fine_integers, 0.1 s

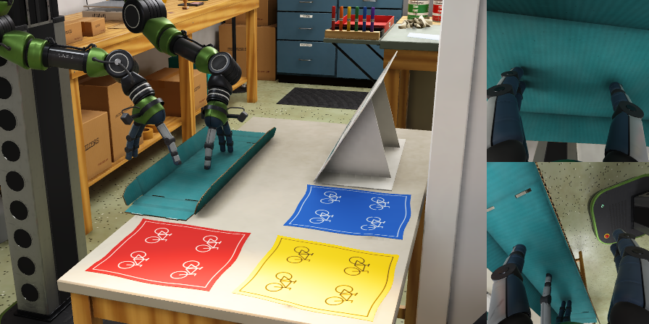R 373 -198 67, 6 -2 -100, -97 24 -7, 126, tips 0 -75 145, 12 74 147, -12 74 146. L 473 -15 19, -1 0 -100, 0 -100 0, 126, tips 0 75 146, 12 -74 147, -12 -74 147. Base. Camera 1119 -1645 621, -31 89 -34, 95 33 -1
37268,-19775,6695,-19078,24483,-860,12610,0,-7524,14528,1151,7403,14670,-1152,7405,14631,47286,-1466,1897,31415,68,-80,12610,0,7476,14562,1151,-7375,14708,-1152,-7368,14699,0,0,0

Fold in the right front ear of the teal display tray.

37625,-23659,6742,-17454,25463,-1487,12610,0,-7512,14594,1151,7359,14639,-1152,7351,14595,47347,-1405,1538,31411,70,-68,12610,0,7482,14557,1151,-7288,14664,-1152,-7377,14706,-17,-1,0
